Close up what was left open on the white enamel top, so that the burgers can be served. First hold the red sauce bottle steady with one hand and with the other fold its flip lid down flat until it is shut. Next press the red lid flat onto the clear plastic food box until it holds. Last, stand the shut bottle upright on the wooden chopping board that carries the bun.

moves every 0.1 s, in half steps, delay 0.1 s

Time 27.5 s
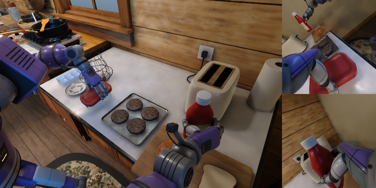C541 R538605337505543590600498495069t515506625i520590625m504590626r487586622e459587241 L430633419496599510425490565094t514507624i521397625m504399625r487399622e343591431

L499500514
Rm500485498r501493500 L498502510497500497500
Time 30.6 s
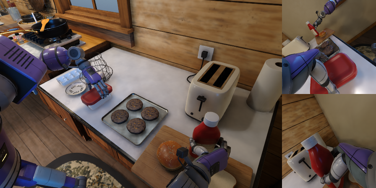C541 R544621329505545589600498495069t515506625i520590625m503590626r487585622e458591241 L430632422501600497425503566096t515518621i521387620m504389623r487388619e342594429

R500520500 L498420500e509478516
L498432502t501499499i500501500
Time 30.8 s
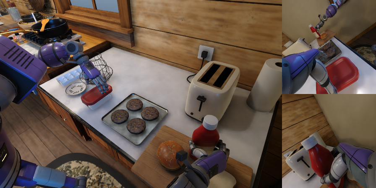C541 R544624329505545589600498495069t515506625i520590625m503590626r487585622e458593242 L430624422502600497425503566096t514523618i521383617m504383619r487384616e343592430

R498502500 L500452500
L500474500
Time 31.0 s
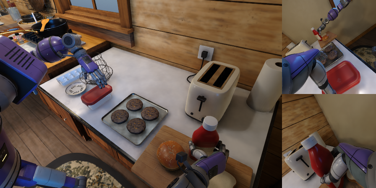C541 R544624329506545589600498495069t516506625i520590625m503590626r487585622e458593242 L430617422502600497425503566096t514522617i521384618m504383619r487383615e344591431

L500492500
hold
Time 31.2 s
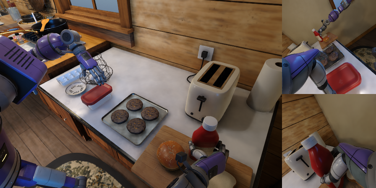C541 R544624329506545589600498495069t516506625i521590625m504590626r487585622e458593242 L430615422502600497425503566096t515523617i521384618m504383619r487383615e344590432

hold
Rt502547489
hold
R500502500
R500504500
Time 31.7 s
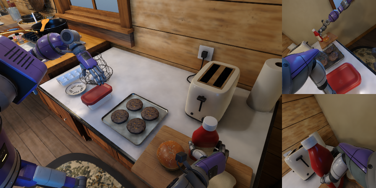C541 R544624329506545589600498495069t516506625i521590625m504590626r487585622e458593242 L430615422501600497425503566096t515523617i521384618m504383619r487383615e344590432

hold
hold
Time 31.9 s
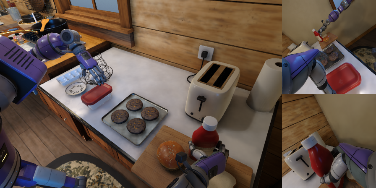C541 R544624329506545589600498495069t516505625i521590625m504589626r487585622e458593242 L429615422501600497425503566096t515523617i521384618m504383619r487383615e344590432

R500506500
R500508500
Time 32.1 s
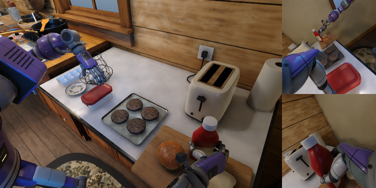C541 R544624329506544589600498495069t516505625i521590625m504589626r487585622e458593242 L429615422501600497425503566096t515523617i521384618m504383619r487383615e344590432

R500512500
R500514500
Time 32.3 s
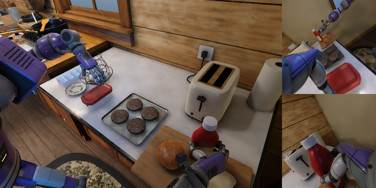C541 R544625329506544590600497495069t517505625i521590625m504589626r487585622e458594243 L429615422501600497425503566096t515523617i521384618m504383619r487383615e344590432

R500500500500500500500
Rt500547489r501494500
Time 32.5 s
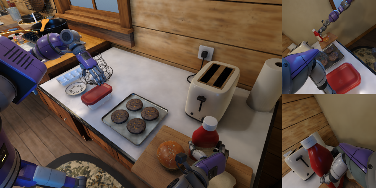C541 R544624328506544590600497495069t517505625i521590625m504589626r487585622e458594242 L429615422501600497425503566096t515523617i521384618m504383619r487383615e344590432

hold
hold
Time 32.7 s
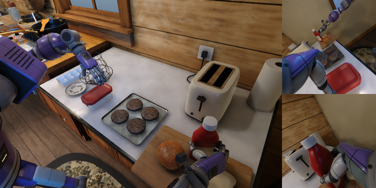C541 R544624328506544589600497495069t516505625i521590625m504589626r488585622e458594242 L429615422501600497425503566096t515523617i521384618m504383619r487383615e344590432

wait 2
R498500500500500502500t499536494i499477499m501489499r500495500
R498500498t499513500i500492501m500496500r500498500
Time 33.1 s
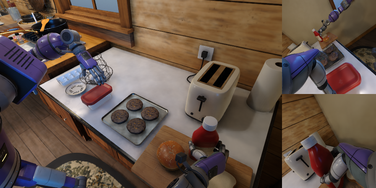C541 R544624328506544589600497495069t516505625i521590625m504589626r488585622e458593242 L430615422501600497425503566096t515523617i521384618m504383619r487383615e344590432

Rt500499500i500501500m500501500r500501500
R499498494t501499500i500501500
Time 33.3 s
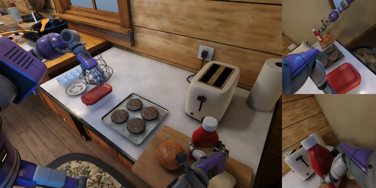C541 R544624328506545589600498495070t516505625i521591626m504590626r488585622e458593242 L430615422501600497425503566096t515523617i521384618m504383619r487383615e344590432

R500492484t501499500i500502500m500502500r500502500
R498484473t500499500i500502500m500502500r500503500
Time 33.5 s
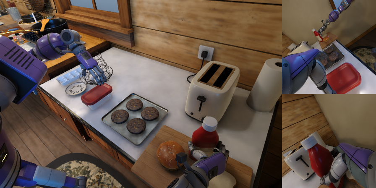C541 R543624327506545589600498495074t516503625i521592625m504591626r488586622e457593241 L430615422501600497425503566096t515523617i521384618m504383619r487383615e344590432

R497472460t500495499i500505500m500505500r500506500
R496462454t499490499i500509500m500510500r500511500
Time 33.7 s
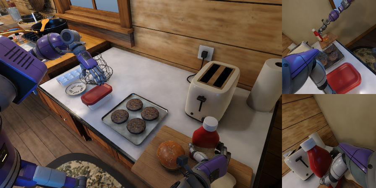C541 R543622324506545589600498495076t517502625i521594626m504592626r488588622e456592237 L430615422501600497425503566096t515523617i521384618m504383619r487383615e344590432

R498450446t499487499m500513500r500514500
R497446442i500507498
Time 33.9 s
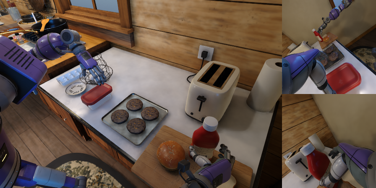C541 R543617319506545589600498495089t516496624i521601626m504599626r488595622e454590233 L430615422501600497425503566096t515523617i521384618m504383619r487383615e344590432

R497454448t499496500r500506499
R498468465i500502499m500500499
